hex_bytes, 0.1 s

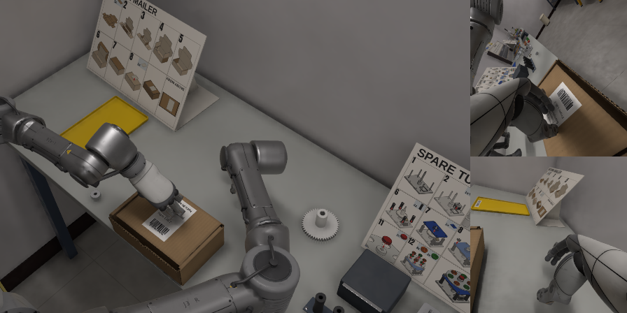R -17 1136 888, -26 97 -4, -17 0 99, 59, tips 12 13 134, 26 89 136, 6 89 136, -11 43 71. L -171 1107 775, 16 94 29, -76 -8 65, 27, tips 15 -28 134, 25 -69 134, 6 -74 135, -11 -43 71. Base. Camera 1202, 0 76 65, 100 0 0

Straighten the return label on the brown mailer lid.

8008008008008008006DE8008008008008008008008008008008008007977FE82B800800800AF8800800800800800800800800800800800800800800800
